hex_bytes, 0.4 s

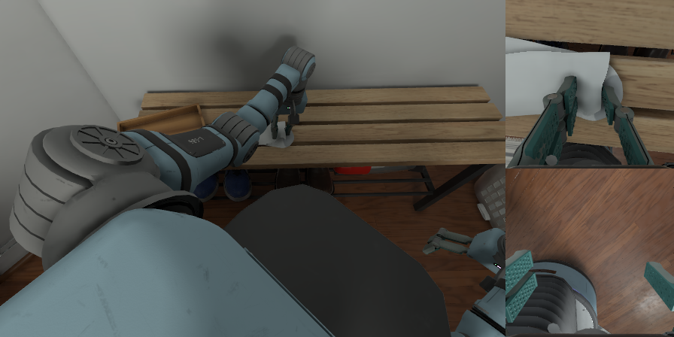R 445 588 90, 0 100 0, 72 0 -69, 120. L 82 599 484, -7 100 -1, 99 7 8, 30. Camera 1078, -1 86 50, 100 1 0

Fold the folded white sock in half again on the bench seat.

8008018008008008010007F480F7FA87480C800E39
